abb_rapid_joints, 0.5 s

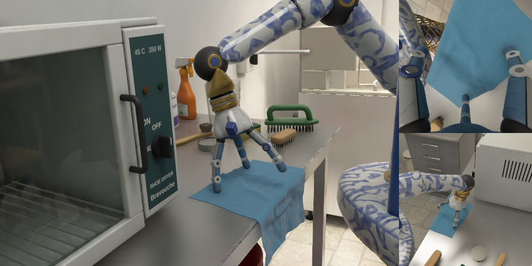R joints -62 34 31 86 -3 78 47, 63 449 27, -23 -22 -95, 67 67 -32, 142, tips 0 -82 147, 71 41 147, -71 41 146. Torso joints 405. Camera -704 714 374, 93 -20 -30, -23 -97 -7
MoveAbsJ [-62.0,33.7,31.1,85.9,-3.4,77.6,47.0], vmax, fine, tool0;
g_MoveTo 142.1;
Set_thumb [0.0,-81.9,146.7];
Set_index [71.0,41.2,146.6];
Set_middle [-70.8,41.2,146.5];
Set_torso [404.8];

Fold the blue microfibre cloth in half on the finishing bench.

MoveAbsJ [-61.9,33.7,31.1,85.9,-3.4,77.5,47.0], vmax, fine, tool0;
Set_thumb [0.0,-82.2,146.6];
Set_index [70.9,41.0,147.1];
Set_middle [-70.8,41.2,147.2];
